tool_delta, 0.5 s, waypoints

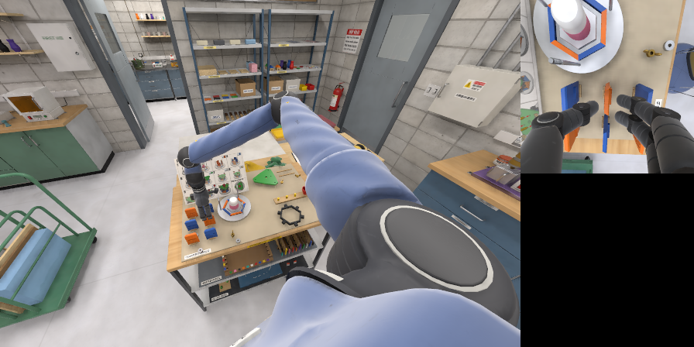R -287 770 573, 0 100 0, 29 0 -96, 28, tips 0 -26 177, 15 25 178, -15 24 178. Base. Camera 1754, 0 65 76, 100 0 0

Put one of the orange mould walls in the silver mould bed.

R500499533500500498501t500499499i500500500m500500500 B500500500
